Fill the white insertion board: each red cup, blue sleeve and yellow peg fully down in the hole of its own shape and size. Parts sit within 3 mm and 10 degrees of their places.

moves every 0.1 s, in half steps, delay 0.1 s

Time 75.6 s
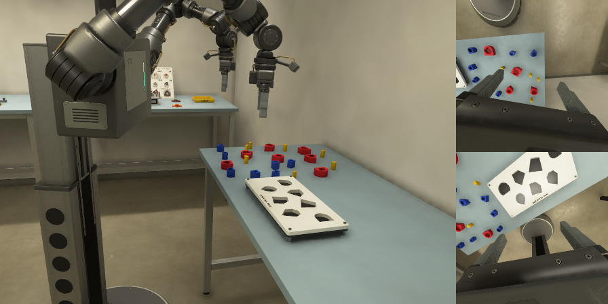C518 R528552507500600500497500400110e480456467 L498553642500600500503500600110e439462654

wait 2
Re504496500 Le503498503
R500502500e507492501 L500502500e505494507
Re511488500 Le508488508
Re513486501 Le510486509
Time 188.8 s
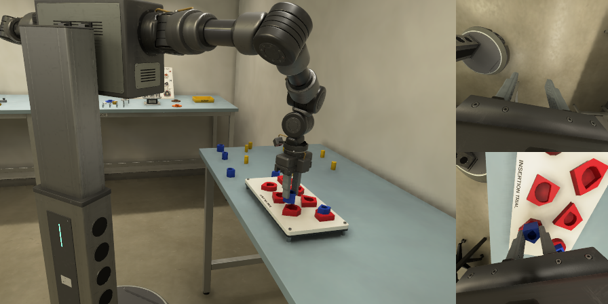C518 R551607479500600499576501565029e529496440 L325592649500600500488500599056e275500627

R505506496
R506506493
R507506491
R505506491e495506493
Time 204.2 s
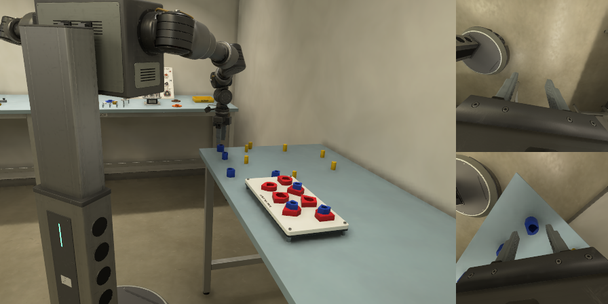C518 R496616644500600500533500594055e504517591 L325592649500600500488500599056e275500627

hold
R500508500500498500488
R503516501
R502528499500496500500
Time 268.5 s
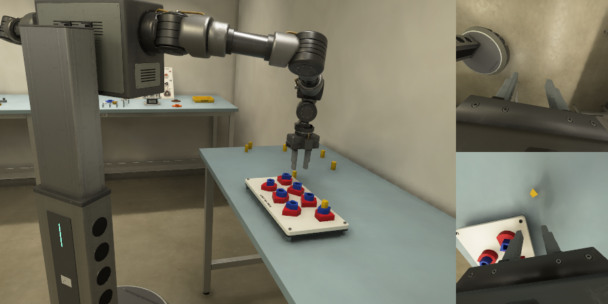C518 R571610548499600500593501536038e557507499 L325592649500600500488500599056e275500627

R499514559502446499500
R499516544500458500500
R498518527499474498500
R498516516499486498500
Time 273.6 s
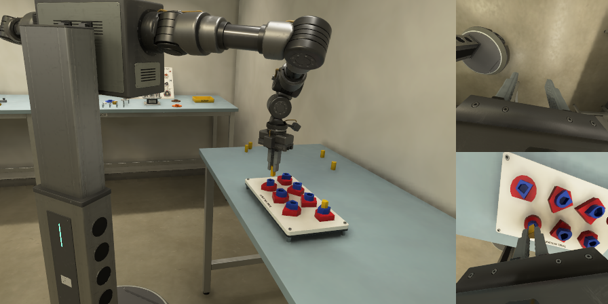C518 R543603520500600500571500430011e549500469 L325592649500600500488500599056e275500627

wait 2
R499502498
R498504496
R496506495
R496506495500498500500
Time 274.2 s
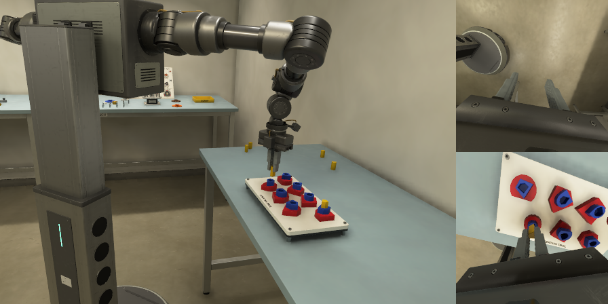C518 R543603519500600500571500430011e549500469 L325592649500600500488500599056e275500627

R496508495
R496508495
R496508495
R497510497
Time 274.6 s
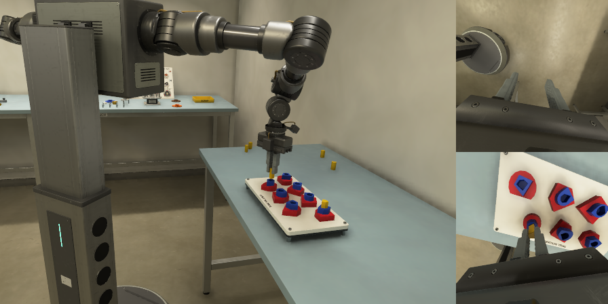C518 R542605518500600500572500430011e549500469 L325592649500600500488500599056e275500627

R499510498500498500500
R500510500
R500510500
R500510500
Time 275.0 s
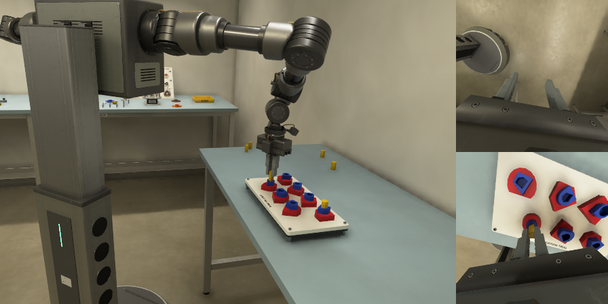C518 R541607518500600500572500431011e549501470 L325592649500600500488500599056e275500627

R500510500
R500510500
R500510500
R500508500
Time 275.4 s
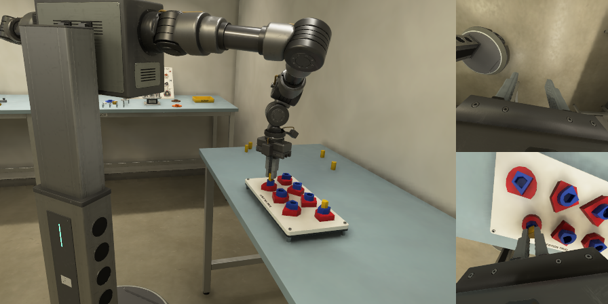C518 R542609518500600500572500431011e550501471 L325592649500600500488500599056e275500627

R500506500
hold
hold
R500502500500500500509
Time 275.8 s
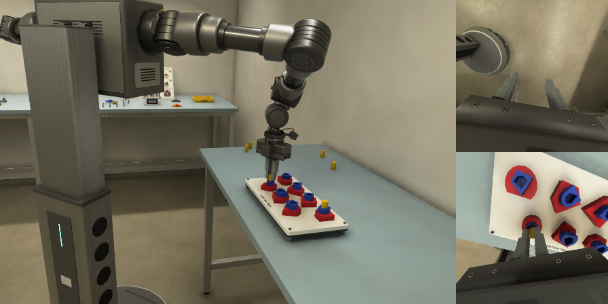C518 R541610518500600500572500431011e550502471 L325592649500600500488500599056e275500627

hold
hold
hold
R500496500 L497500499
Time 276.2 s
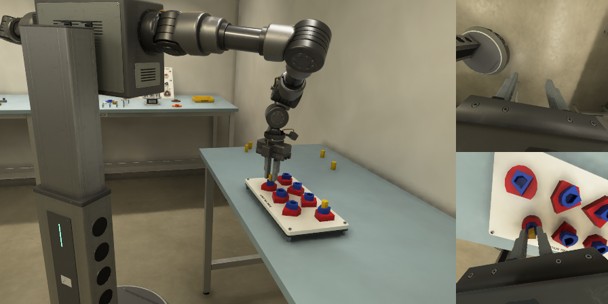C518 R541610518500600500572500431020e550502471 L325592649500600500488500599056e275500627

R500486500 L486500497500498500500
R498472501 L471502493500496500500
R499452507500498500500 L443504487500492500500
R498438520500494500500 L419506482500490500500
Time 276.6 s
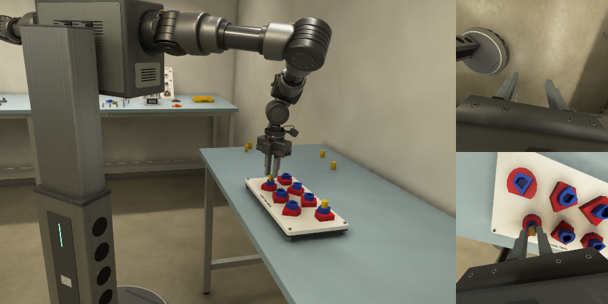C518 R541606518500600500573500431020e550501470 L321593648499600500486500599056e273500625

R498438546500488500500 L400506479500488500500
R498446572500480500500 L393506478500486500500
R500458587500476500500 L389508477500484500500
R500472587498476501500 L393508478500484500500
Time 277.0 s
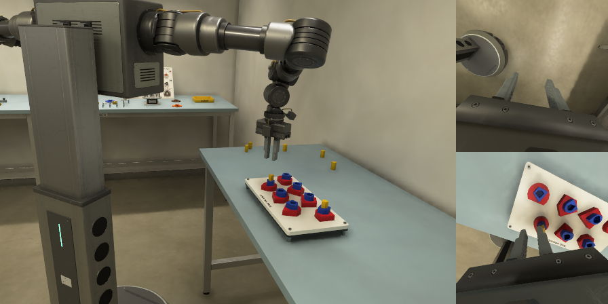C518 R541593532500600501581500441020e552501477 L297594643500600500475500597056e259500604

R499484574498480501500e524504577 L400508479500486500500
R500490563500482500500e517498567 L406508479501488502500e476502438
R501498543502488499500 L421512481501490502500
R500508526499492498500 L435514486500492500500
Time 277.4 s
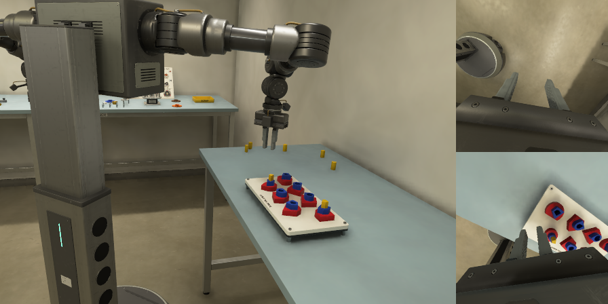C518 R541591545500600500588500452020e556502490 L278596639500600500466500594056e254500591

R500508511 L457514490500494500500
R500506504500498500500 L475516493
L491510499501498502500
L498504501
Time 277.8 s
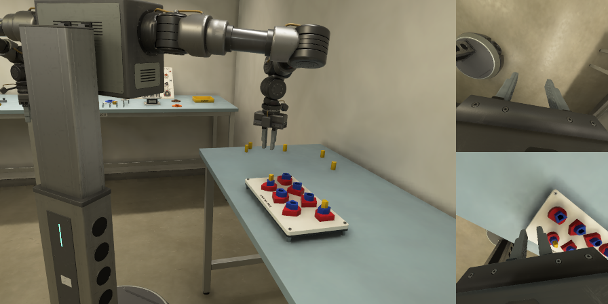C518 R541592546500600500589500454020e556502492 L271599637500600499464500593056e253499588

hold
hold
L500500500
B500500494
B500500483
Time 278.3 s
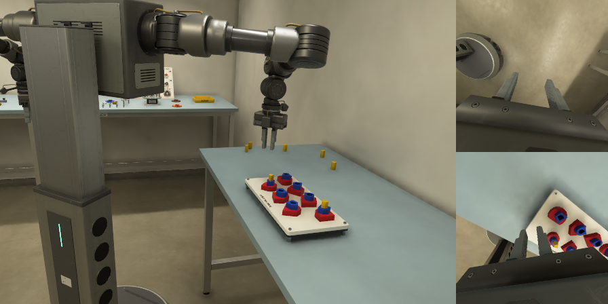C518 R541592546500600500589500454020e556502492 L271599637499600500464500593056e254499588

B500500469
R503500497 L503500501 B500500458
B500500447
L504498500 B500500439
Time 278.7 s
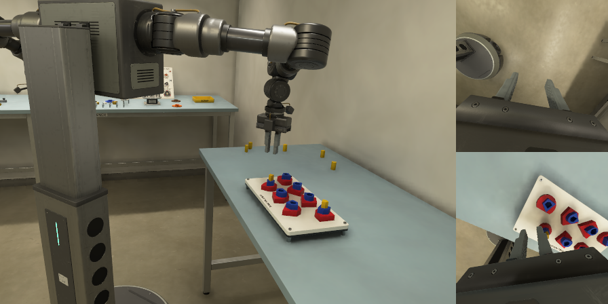C518 R543592529500600500582500443020e552502473 L286600652499600500475500597056e263499605

B500500431
R499500498 B500500427
L500500500 B500500422
B500500420
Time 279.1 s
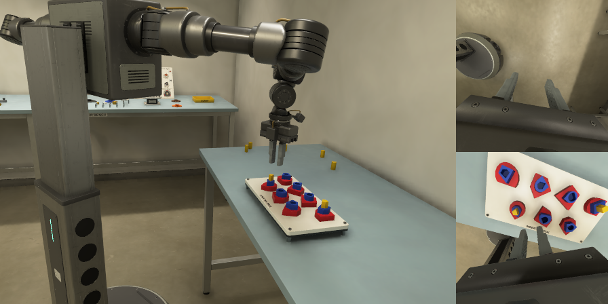C518 R542592501500600500571500429020e542502450 L313599670499600500493500600056e278499625

B500500421
L500500500 B500500424
B500500430
B500500436
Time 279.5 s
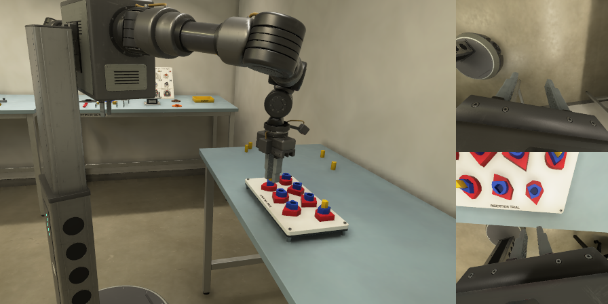C518 R533592465500600500550500414020e517502411 L354599686499600500519500598056e313499654

B500500445
B500500454
R501500502 L497500499 B500500466
B500500478
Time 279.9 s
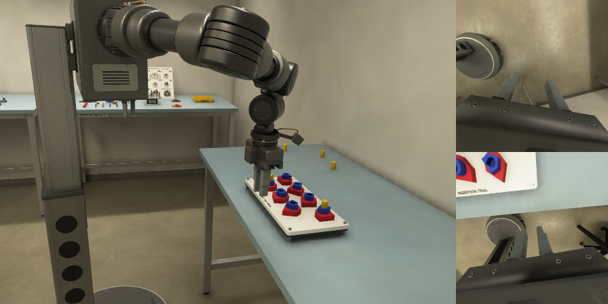C518 R524592446500600500538500407020e500502395 L377599690499600500532500595056e332499665

L496500502 B500500490
R501498502 L496500502 B502500493
B507500486
B512500474
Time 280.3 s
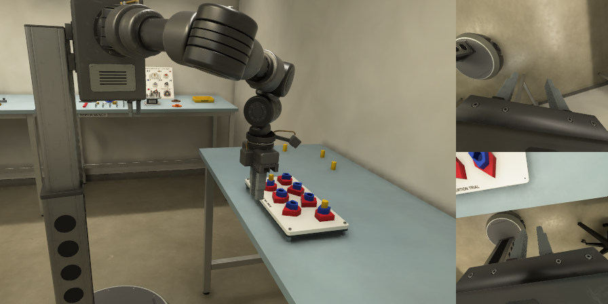C518 R522592443500600500535500406020e497502393 L383599691499600500535500594056e338499667

R504504498 B517499463
L508500499 B522499453
B527499445
L504500498 B531498437
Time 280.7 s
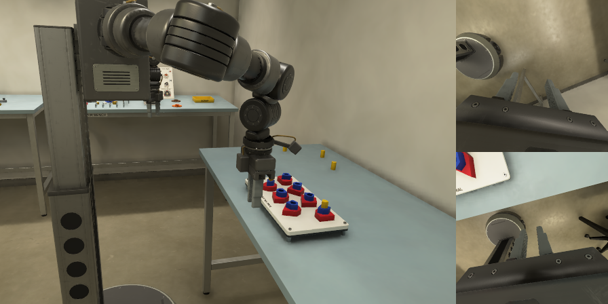C518 R519592430500600500522500402020e488502383 L415599694499600500547500588056e366499676

R499500498 B534498429
B535497424
L502498499500500500500 B537497422
B538497420
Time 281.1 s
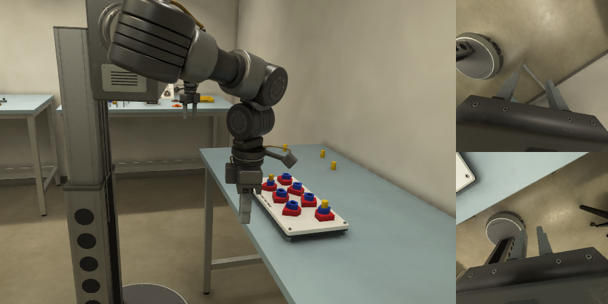C518 R510592409500600500500500400020e469502371 L468600690500600500566500575056e416499684

B538497422
B536497423
B535497426
B533498432
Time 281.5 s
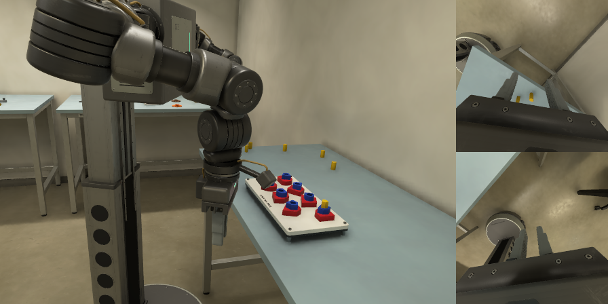C518 R499592392500600500479500402020e453502364 L514600676499600500580500560056e456499682

B530498438
B525498446
B522499453
R499498503 B517499465
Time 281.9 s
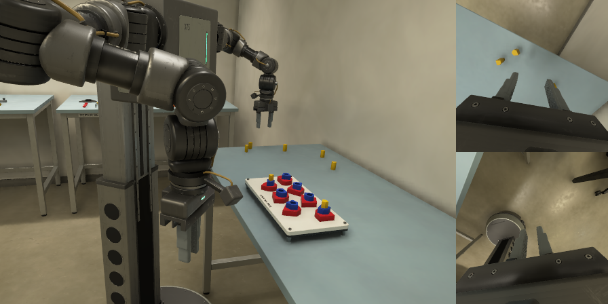C518 R486592380500600500462500407020e435502360 L552599657499600501589500545056e498499671

L494500502 B511499476
L495500504 B506499486
R499498503 L493500505
hold
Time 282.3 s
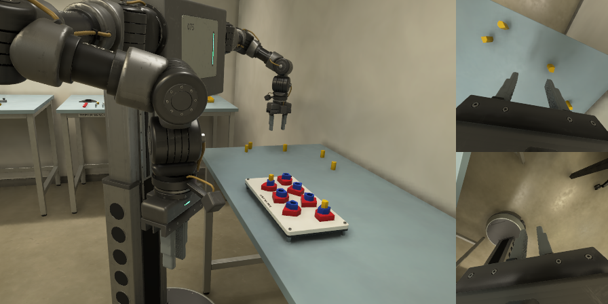C518 R482592376500600500457500410020e428502359 L564599649499600501592500540056e514499665

hold
hold
hold
hold
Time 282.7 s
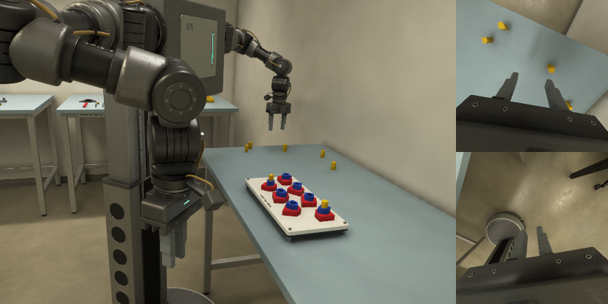C518 R482592376500600500457500410020e428502359 L563599649500600500592500540056e514499665

hold
hold
L509508505500498500487
L519520509500496500500
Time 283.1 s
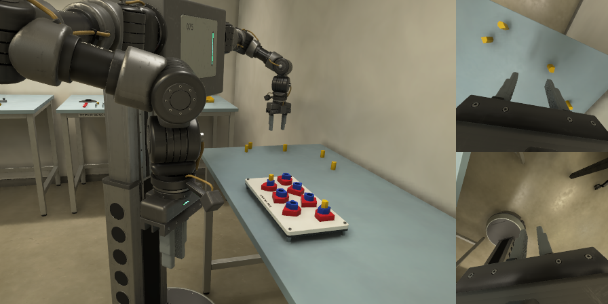C518 R482592376500600500457500410020e428502359 L564600649500600500592500540056e514499665

L533536517500492500500
L544550523500490500500
L545552524500490500500
L539546520500490500500
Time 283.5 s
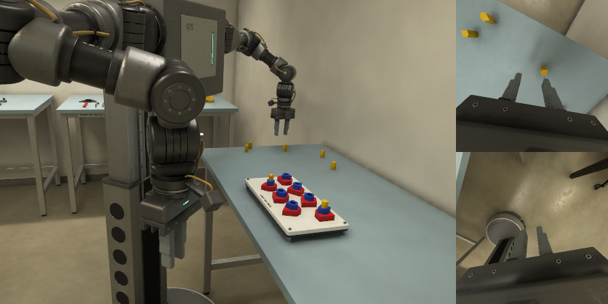C518 R482592376500600500457500410020e428502359 L572609653499600500589501546043e525501661

L529536516502492499500
L519526509
L510516504499498498500
hold
